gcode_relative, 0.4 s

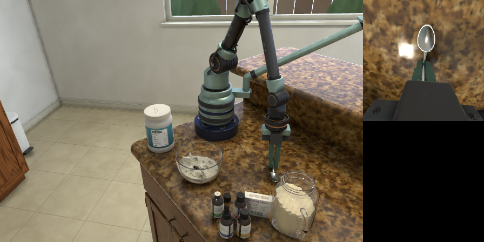R 205 218 17, 4 4 -100, 5 -100 -4, 5. Camera 1000 152 640, -83 -24 -51, -25 97 -6

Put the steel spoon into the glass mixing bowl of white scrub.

G91 G1 X6.7 Y-29.4 Z72.9 A-2.0 B1.7 C-1.6 S6.6
